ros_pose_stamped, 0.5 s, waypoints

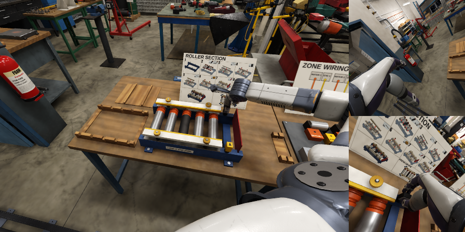R 504 -537 119, 1 -2 -100, 70 -71 2, 16, tips 14 30 124, 23 59 125, 6 62 126, -10 43 56, -22 42 51. L 441 395 485, 42 0 -91, -91 0 -42, 96, tips 15 12 123, 21 -106 124, 4 -106 125, -13 -107 122, -28 -104 102. Base. Camera 121 -36 654, 61 -31 -72, -45 -89 0
right_pose: {position: {x: 0.5039, y: -0.5372, z: 0.1188}, orientation: {x: 0.925, y: 0.380, z: 0.001, w: 0.011}}
right_gripper: {position: 0.0161}
right_thumb: {thumb_x: 0.0135, thumb_y: 0.0296, thumb_z: 0.1243}
right_index: {index_x: 0.0232, index_y: 0.0594, index_z: 0.1253}
right_middle: {middle_x: 0.0058, middle_y: 0.0621, middle_z: 0.1262}
right_ring: {ring_x: -0.0102, ring_y: 0.0428, ring_z: 0.0564}
right_little: {little_x: -0.0220, little_y: 0.0416, little_z: 0.0509}
left_pose: {position: {x: 0.4408, y: 0.3955, z: 0.4846}, orientation: {x: -0.690, y: 0.691, z: -0.153, w: 0.153}}
left_gripper: {position: 0.0960}
left_thumb: {thumb_x: 0.0150, thumb_y: 0.0120, thumb_z: 0.1231}
left_index: {index_x: 0.0211, index_y: -0.1057, index_z: 0.1242}
left_middle: {middle_x: 0.0040, middle_y: -0.1062, middle_z: 0.1253}
left_ring: {ring_x: -0.0126, ring_y: -0.1069, ring_z: 0.1215}
left_little: {little_x: -0.0282, little_y: -0.1044, little_z: 0.1022}
base: {forward: 0.0000, left: 0.0000, turn_left: 0.000}

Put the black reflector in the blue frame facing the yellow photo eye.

right_pose: {position: {x: 0.5040, y: -0.5373, z: 0.1198}, orientation: {x: 0.925, y: 0.380, z: 0.002, w: 0.011}}
right_gripper: {position: 0.0288}
right_thumb: {thumb_x: 0.0148, thumb_y: 0.0247, thumb_z: 0.1243}
right_index: {index_x: 0.0232, index_y: 0.0687, index_z: 0.1252}
right_middle: {middle_x: 0.0059, middle_y: 0.0690, middle_z: 0.1254}
right_ring: {ring_x: -0.0102, ring_y: 0.0415, ring_z: 0.0639}
right_little: {little_x: -0.0216, little_y: 0.0390, little_z: 0.0594}
left_pose: {position: {x: 0.4409, y: 0.3954, z: 0.4845}, orientation: {x: -0.690, y: 0.691, z: -0.153, w: 0.153}}
